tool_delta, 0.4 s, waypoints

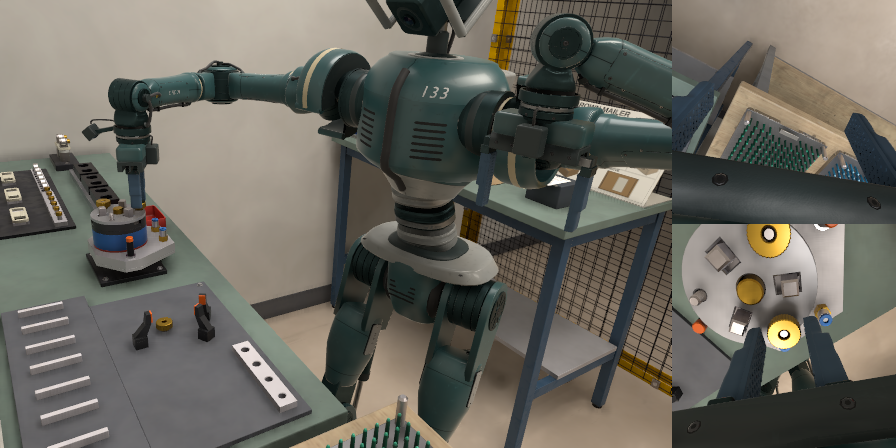R -381 398 1051, 0 100 0, -16 0 99, 33. L 264 234 668, 0 100 0, 77 0 -64, 110. Base. Camera 536, 2 38 93, 100 -6 0

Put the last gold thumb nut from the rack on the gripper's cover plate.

R489462479500500481500 L500500500 B500500500
